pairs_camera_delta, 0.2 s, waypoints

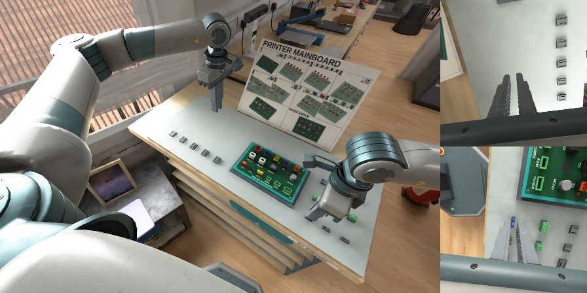R 259 182 527, 0 63 78, 59 -63 51, 13. L -12 -147 715, 0 63 78, -59 63 -51, 13. Base. Camera 1422, 0 -63 -78

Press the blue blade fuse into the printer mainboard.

R: position x=+1 y=+4 z=+3 rotation rx=-0.3 ry=+0.1 rz=-0.1 | L: position x=+0 y=+0 z=+1 rotation rx=+0.0 ry=-0.1 rz=+0.1 | base forward=+0 left=+0 turn_left=+0.0
